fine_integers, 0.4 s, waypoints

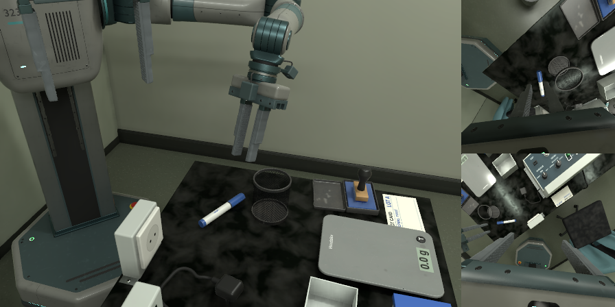R 649 24 368, 0 0 -100, 0 -100 0, 128. L 583 318 119, 14 -32 -94, 96 28 5, 32. Camera 1210 -76 584, -73 42 -53, 49 87 1
64882,2422,36839,31393,2,-30,12800,58338,31756,11864,17046,22465,-2413,3220

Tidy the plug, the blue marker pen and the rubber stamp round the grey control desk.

64876,2420,36842,31398,2,-15,12800,60574,28068,1783,17050,22460,-2411,3220
